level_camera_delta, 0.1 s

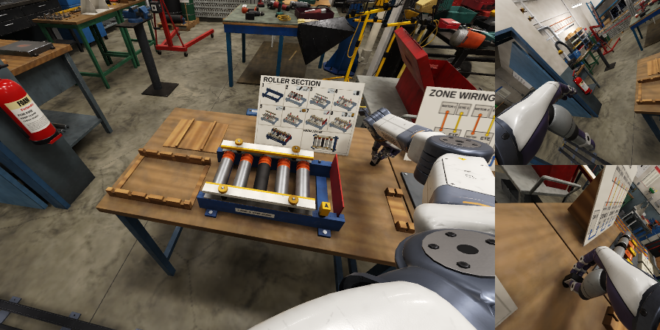R 537 607 628, 0 100 0, 98 0 20, 9, tips 15 33 124, 23 57 125, 6 57 125, -10 42 56, -22 42 51. L -530 169 88, -19 91 38, 41 42 -81, 96, tips 15 12 123, 21 -106 124, 4 -106 125, -13 -107 122, -28 -104 102. Base. Camera 654, 0 72 69, 100 0 0

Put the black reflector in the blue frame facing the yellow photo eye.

R500487500500500500491t501514496i499492497m499493497r500500500l500500500 L500500500 B500500500
